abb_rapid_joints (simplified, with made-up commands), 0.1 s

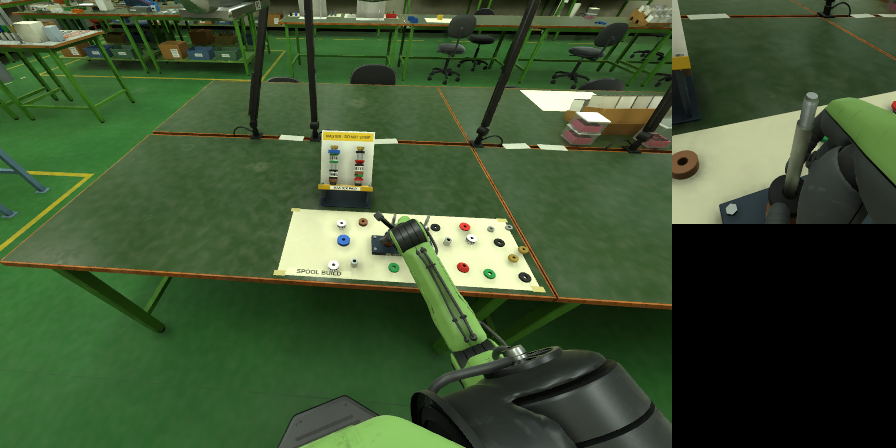R joints 7 25 106 -76 77, 546 -340 57, 39 21 -90, 47 -89 0, 17, tips 18 24 107, 18 67 108, 6 45 63, -10 43 56. Torso joints 649. Base. Head -18 48. Camera 125 -24 663, 64 -21 -74, -31 -95 0
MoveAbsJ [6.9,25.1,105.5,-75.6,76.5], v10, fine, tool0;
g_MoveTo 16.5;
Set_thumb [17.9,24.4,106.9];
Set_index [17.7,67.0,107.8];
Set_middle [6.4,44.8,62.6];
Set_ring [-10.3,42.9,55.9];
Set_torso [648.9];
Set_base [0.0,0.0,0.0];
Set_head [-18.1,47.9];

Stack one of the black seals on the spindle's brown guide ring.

MoveAbsJ [5.8,24.6,103.1,-71.6,75.7], v200, fine, tool0;
g_MoveTo 2.0;
Set_thumb [17.4,27.9,105.4];
Set_index [18.2,63.5,106.2];
Set_middle [6.4,44.9,62.5];
Set_ring [-10.5,42.1,56.7];
Set_head [-18.0,47.8];
